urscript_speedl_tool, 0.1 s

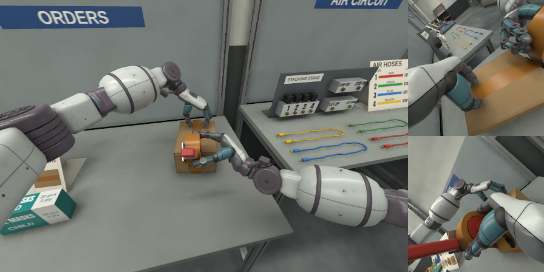R -22 375 419, -100 0 -2, -2 -17 99, 107, tips 19 -10 153, 29 120 156, 5 114 155. L -33 422 637, 0 100 0, -100 0 1, 41, tips 21 -28 153, 30 -89 154, 6 -89 154. Base. Head 0 38. Camera 567, 0 61 79, 100 0 0

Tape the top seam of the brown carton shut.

speedl(in_tool([-0.003, 0.024, 0.003, -0.01, 0.05, 0.18]), a=5) # right
rq_move(59) # right
set_thumb([0.000, 0.000, 0.000]) # right
set_index([0.000, 0.000, 0.000]) # right
set_middle([0.000, 0.000, 0.000]) # right
speedl(in_tool([0.000, 0.000, 0.000, 0.00, 0.00, 0.00]), a=5) # left
rq_move(162) # left
set_thumb([0.000, 0.000, 0.000]) # left
set_index([0.000, 0.000, 0.000]) # left
set_middle([0.000, 0.000, 0.000]) # left
set_base([0.000, 0.000, 0.00])
set_head([0.00, 0.00])
